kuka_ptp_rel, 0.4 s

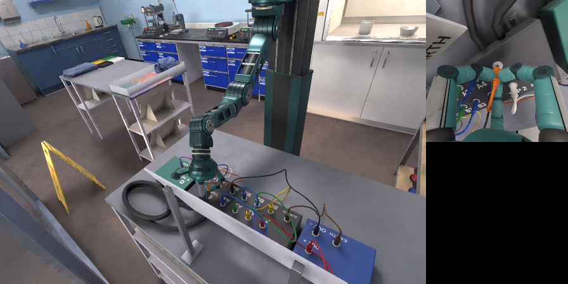R joints -16 53 47 17 -61 157, 672 209 902, 0 5 -100, -80 -59 -3, 7, tips 0 -12 136, 9 5 136, -12 7 136. Torso joints 666. Base. Camera 938 643 1503, -47 -64 -60, -74 66 -12

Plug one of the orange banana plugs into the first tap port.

PTP_REL {A1 0.00, A2 -0.05, A3 -1.20, A4 0.22, A5 1.20, A6 -0.43}
GRIP(0.0)
SET_thumb({thumb_x 0.0, thumb_y 4.9, thumb_z -3.8})
SET_index({index_x -5.7, index_y -3.4, index_z -5.8})
SET_middle({middle_x 5.6, middle_y -3.9, middle_z -6.0})
